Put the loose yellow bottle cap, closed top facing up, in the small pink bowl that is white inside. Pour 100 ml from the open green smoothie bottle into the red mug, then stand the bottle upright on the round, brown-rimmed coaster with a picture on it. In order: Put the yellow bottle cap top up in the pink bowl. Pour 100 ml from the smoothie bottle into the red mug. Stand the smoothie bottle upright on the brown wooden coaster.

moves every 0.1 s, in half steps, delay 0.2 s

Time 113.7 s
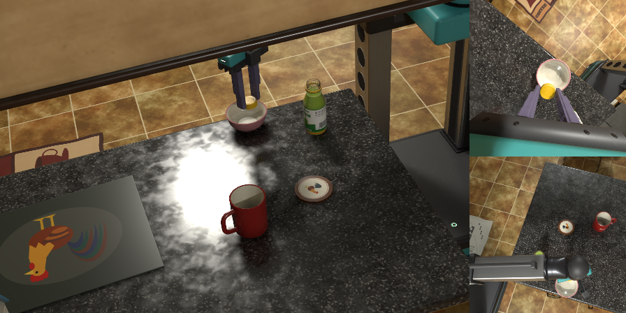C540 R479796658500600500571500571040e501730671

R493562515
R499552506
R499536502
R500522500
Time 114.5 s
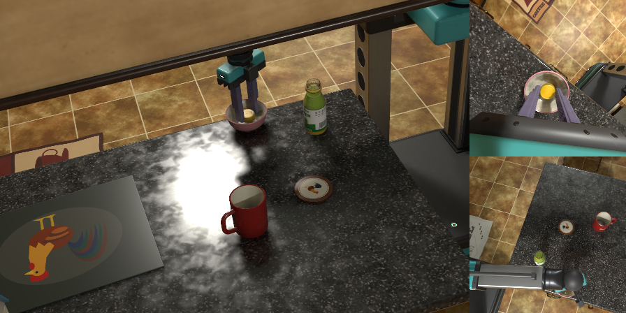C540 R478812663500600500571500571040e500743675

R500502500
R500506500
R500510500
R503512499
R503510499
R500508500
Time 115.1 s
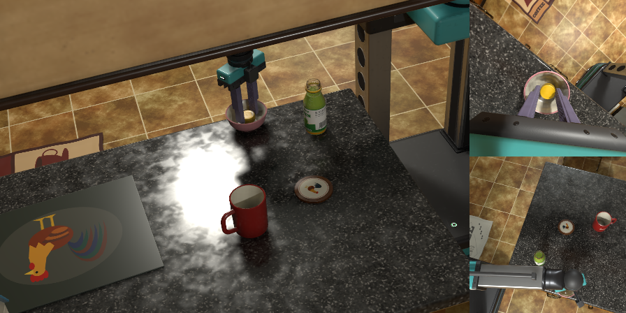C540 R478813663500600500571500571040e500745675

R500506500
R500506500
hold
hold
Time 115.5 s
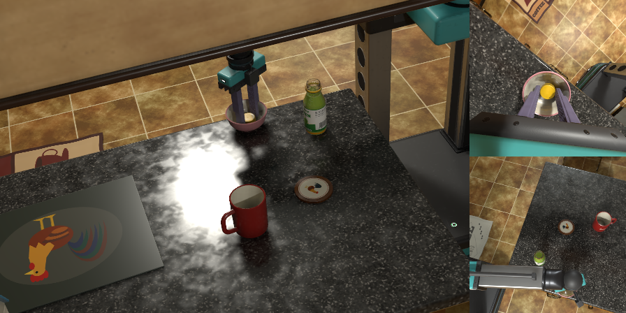C540 R478815663500600500571500571040e500746675

R500502500500500500514
R500502500500500500507
hold
hold
R500502500500500500497
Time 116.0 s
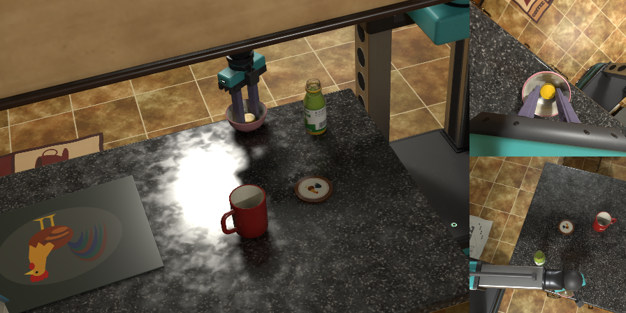C540 R478815663500600500571499571047e500746675

hold
hold
hold
hold
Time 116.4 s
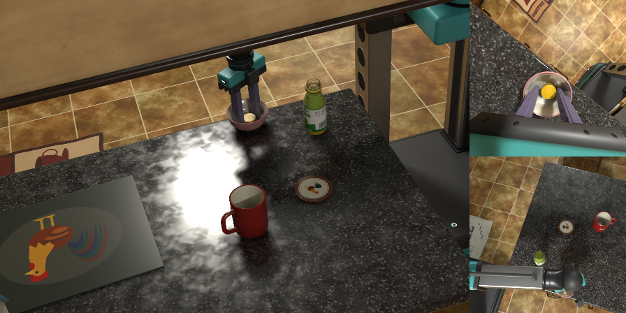C540 R478815663500600500571499571045e500746675

R498494499
R498484499
R501466498
R503452499
R501446498
R501448498
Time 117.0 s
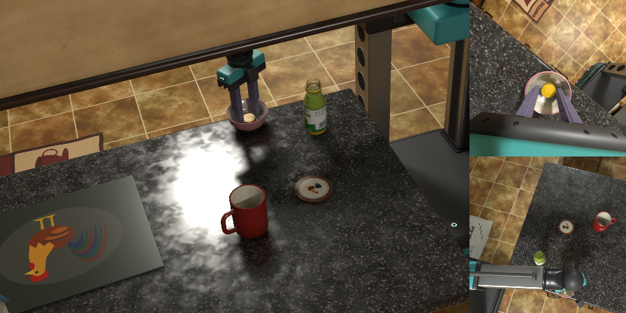C540 R478810663500600500571499571045e500741675

R503460499
R503474499
hold
R500498500
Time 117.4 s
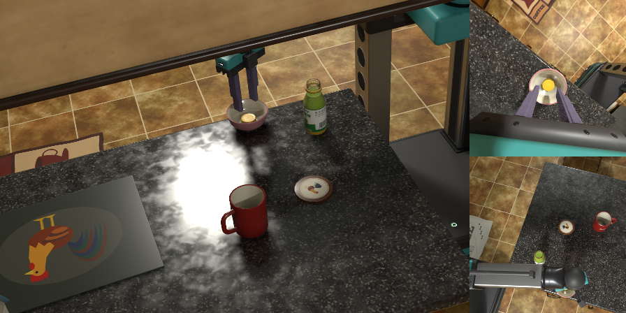C540 R479801663500600500571500571045e500733675

hold
hold
R500492500501500503540
R500484500503498507540
R504472500505496510540
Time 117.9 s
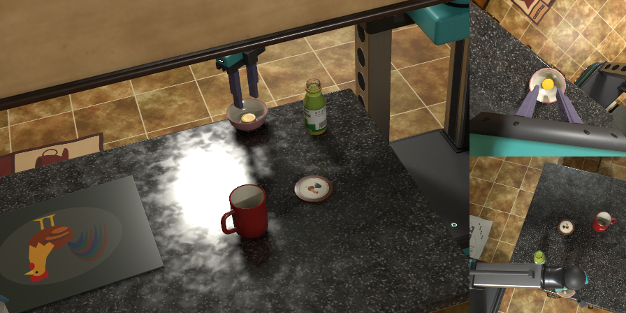C540 R479799663500600501571500571045e501733675

R507462500511496513540
R515452498514494520540
R524446496518492525540
R532444494519492526536
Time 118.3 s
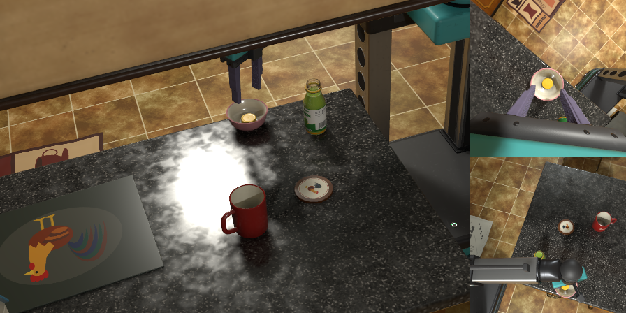C540 R480792663490599507568502573085e509727671

R537448492519492526500
R542456493518492528500
R545464492518492528500
R546472490519492526500
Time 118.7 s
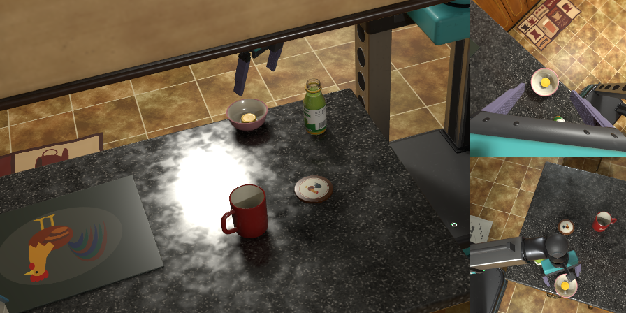C540 R488781661470593519563505578121e528721663

R547478489519492526500
R549486488519492526500
R549492488519492526500
R547500489519492526500
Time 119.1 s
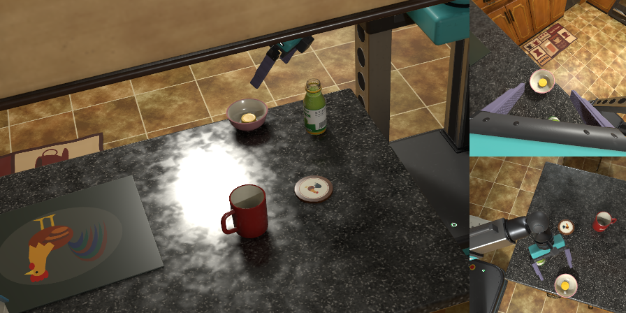C540 R498776659451582529557505582121e549724657

R543506491518492528500
R540512492518492528500
R538516491519492526500
R534520490518492525500
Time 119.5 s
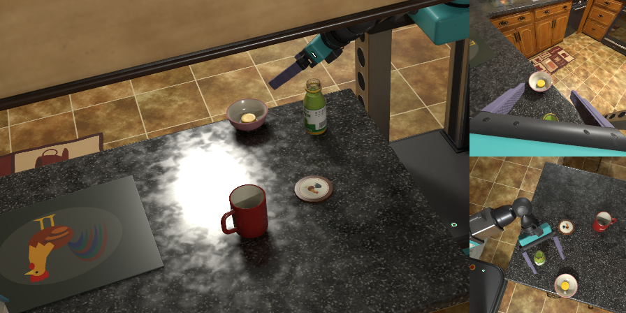C540 R506776657436568535552505585121e563731653

R530524490518492525500
R524530491519492526500
R520536494518492525500
R516550496513494517500
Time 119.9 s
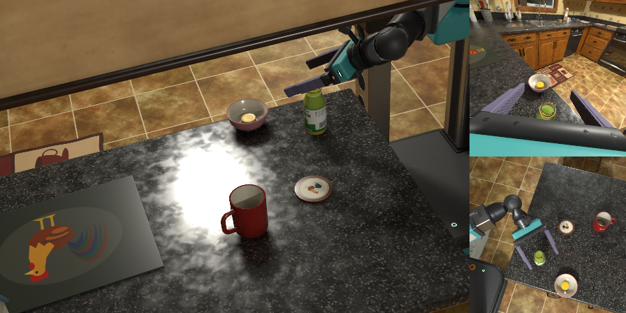C540 R514782655421547539545501589121e581750650

R515566498506496509500
R509578501
R502580504
R497568505
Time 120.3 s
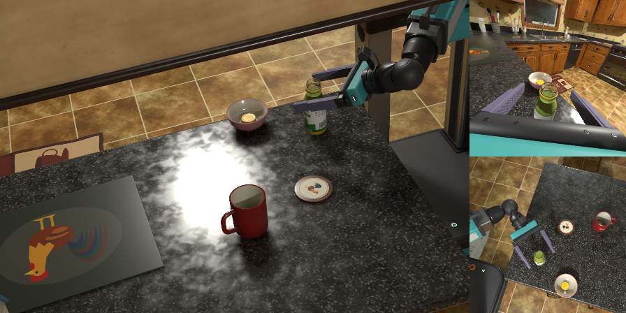C540 R517795655416537539542500591121e587766650

R495554504
R495536501
R495522501
R497510501
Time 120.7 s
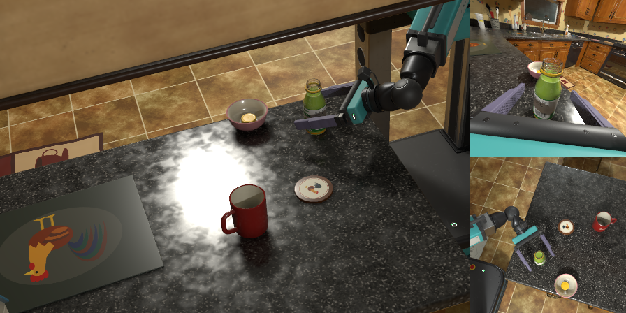C540 R516807656416537539542500591121e586776650

hold
hold
R499500502500500500495
R496500502
R496500502500500500495
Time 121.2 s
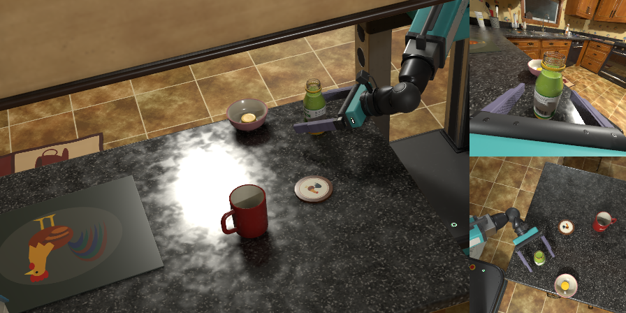C540 R515808656416538539542500591121e585777650

hold
R500500500500500500495
hold
R500500500500500500495
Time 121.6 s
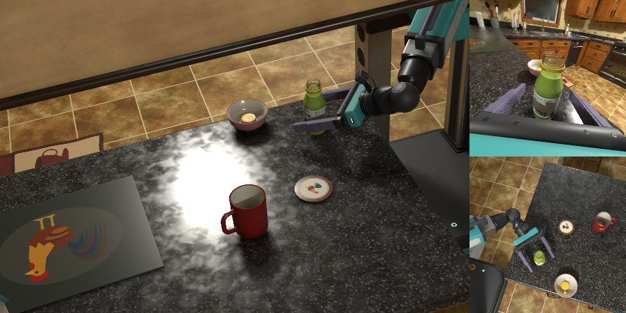C540 R515808656416538539542500591110e585777651

hold
R500500500500500500495
hold
R500500500500500500495
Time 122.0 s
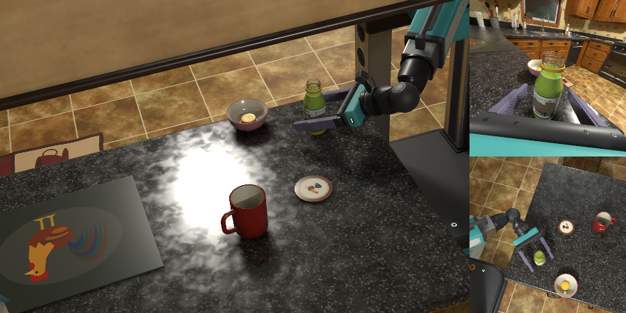C540 R515808656416538539542500591100e585777651

hold
R500500500500500500495
hold
R500498500500500500495
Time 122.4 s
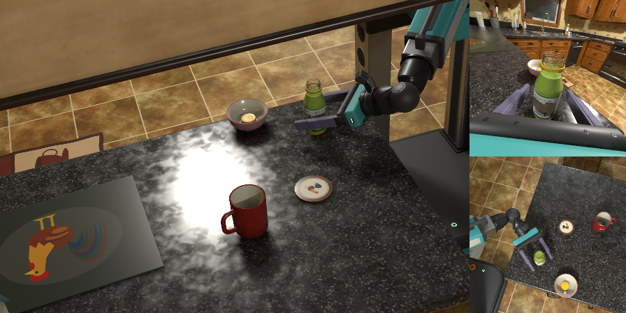C540 R515808656416538539542500591090e585777651

hold
R501500498500500500495
hold
R500500500500500500495
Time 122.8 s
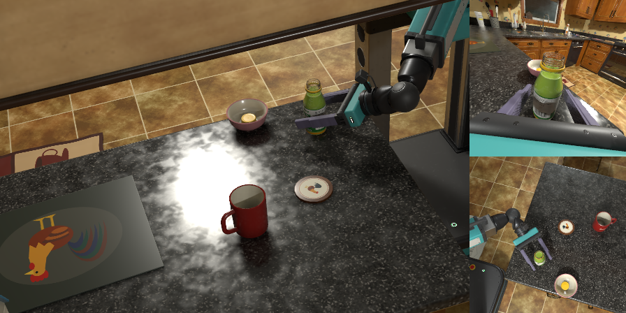C540 R515808656416538539542500591080e585777651

hold
R500500500500500500495
hold
R500500500500500500495
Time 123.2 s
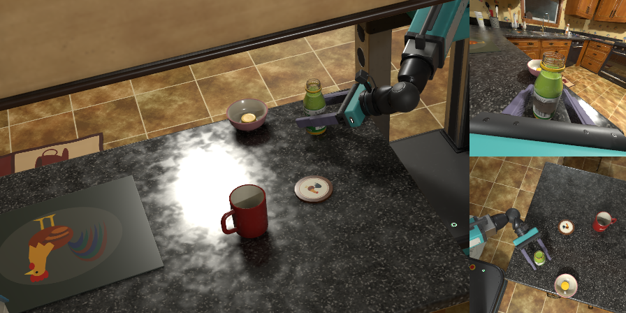C540 R515808656416538539542500591070e585777651

hold
R500500500500500500495
hold
R500500500500500500495
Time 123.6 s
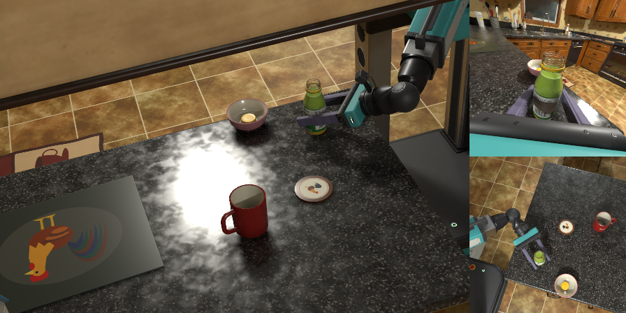C540 R515808656416538539542500591060e585777651

hold
R500500500500500500495
hold
hold
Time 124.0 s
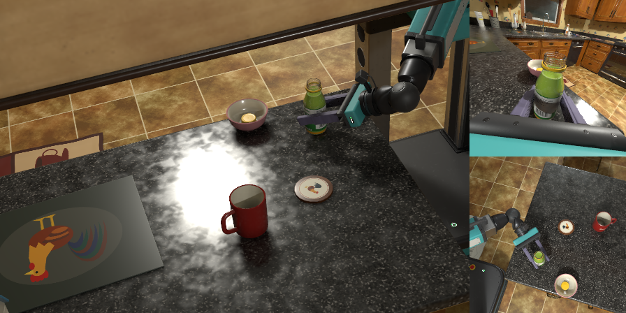C540 R515808656416538539542500591054e585777651

hold
R500500500500500500495
hold
hold
